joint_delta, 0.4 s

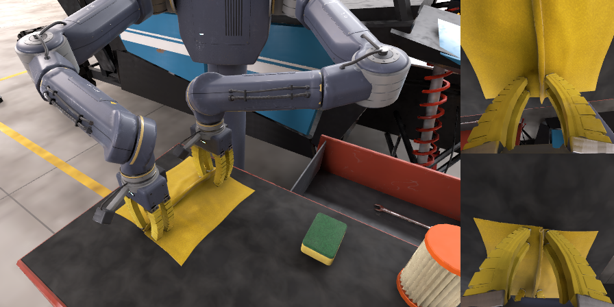R joints 81 16 -94 74 -127 98 -122, 672 -58 911, 0 0 -100, -48 -88 0, 26. L joints 79 23 -96 110 -134 101 -151, 492 40 911, 0 0 -100, -48 -88 0, 32. Camera 1038 175 1429, -77 -13 -62, -15 99 -1

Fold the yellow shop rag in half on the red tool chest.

R497500500497503499498484 L498500499500499498501485
